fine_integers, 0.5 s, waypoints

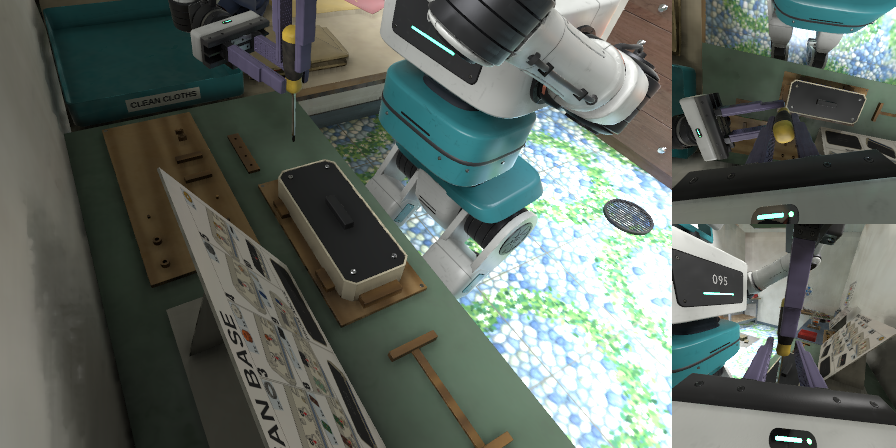R 354 -86 215, -25 96 -7, 97 25 0, 38. L 354 -78 254, 0 0 -100, -26 97 0, 29. Base. Camera 672 467 583, -42 -52 -74, -83 55 9
35382,-8587,21525,-10626,-13760,-9878,3824,35374,-7789,25360,4072,-31113,-42,2878,0,0,0

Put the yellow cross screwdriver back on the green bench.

35376,-8311,21522,-10633,-13761,-9887,3325,35366,-7788,25383,4071,-31112,-39,35,-2,5,0
